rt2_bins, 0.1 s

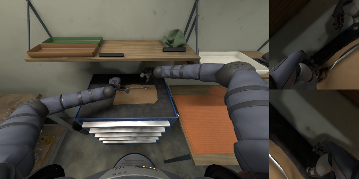R 709 -91 1028, 24 8 -97, 92 29 25, 57, tips 15 11 124, 21 83 126, 4 83 126, -13 83 122, -27 86 109. L 630 123 1009, 43 -2 -90, -90 5 -43, 3, tips 16 -39 123, 21 -57 124, 4 -59 124, -13 -56 122, -28 -58 109. Base. Head 0 49. Camera 129 0 1531, 66 0 -75, 0 -100 0

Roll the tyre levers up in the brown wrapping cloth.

0 126 132 127 128 130 126 104 128 128 128 128 128 128 128 128 128 128 128 128 128 128 128 127 135 132 128 133 122 216 128 128 128 128 128 128 128 128 128 128 126 128 128 126 128 128 128 128 128 128
